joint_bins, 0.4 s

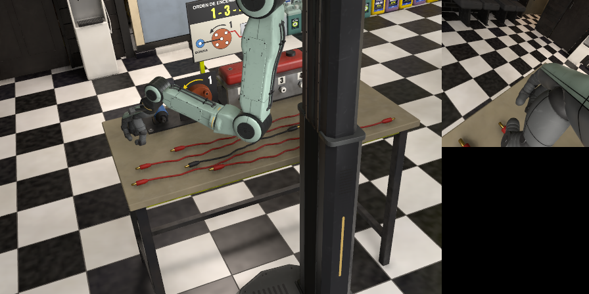R joints 41 2 105 -3 -71 25, 486 -323 133, 16 13 -98, 48 -88 -4, 15, tips 23 32 129, 23 81 130, 8 52 89, -13 48 80. Torso joints 845. Base. Camera 458 1224 1074, -15 -82 -55, -97 24 -9

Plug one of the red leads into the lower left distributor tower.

172 111 134 142 146 117 34 128 128 128 128 128 128 128 128 128 128 128 128 128 128 128 128
